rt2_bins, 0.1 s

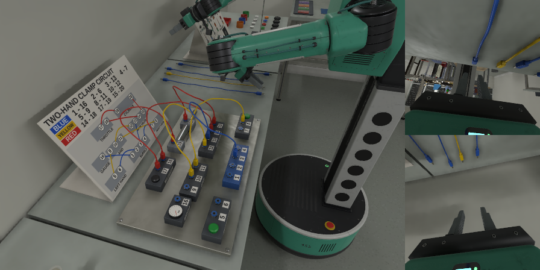R 778 -68 240, 81 1 -59, -1 100 0, 39. L 363 -24 54, -81 -1 -59, 1 -100 0, 23. Base. Camera 283 1099 684, 23 -73 -65, -96 -29 -1

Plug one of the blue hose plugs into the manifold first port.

0 128 128 128 128 128 128 165 128 129 124 128 128 128 202 128 128 128
